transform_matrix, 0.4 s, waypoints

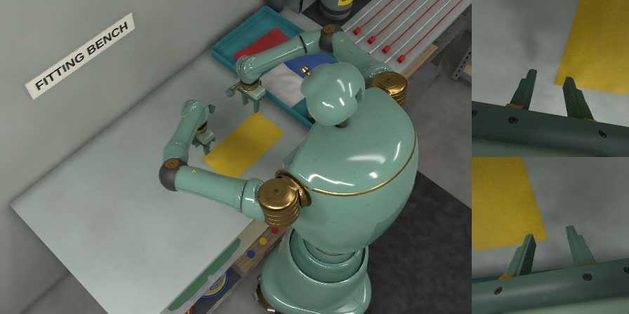R 544 -133 799, -8 0 -100, 100 -1 -8, 45. L 546 123 798, -8 0 -100, -100 1 8, 40. Base. Camera -161 704 2330, 34 -36 -87, -72 -69 1
right matrix: 0.014 0.997 -0.082 0.544 1.000 -0.014 0.000 -0.133 -0.001 -0.082 -0.997 0.799; gripper: 0.045
left matrix: -0.011 -0.997 -0.081 0.546 -1.000 0.011 0.000 0.123 0.001 0.081 -0.997 0.798; gripper: 0.040
base: 0.000 0.000 0.000

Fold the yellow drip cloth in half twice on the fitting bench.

right matrix: 0.010 0.996 -0.085 0.528 1.000 -0.010 0.008 -0.136 0.007 -0.085 -0.996 0.850; gripper: 0.054
left matrix: -0.009 -0.995 -0.104 0.536 -1.000 0.008 0.007 0.125 -0.006 0.104 -0.995 0.854; gripper: 0.055
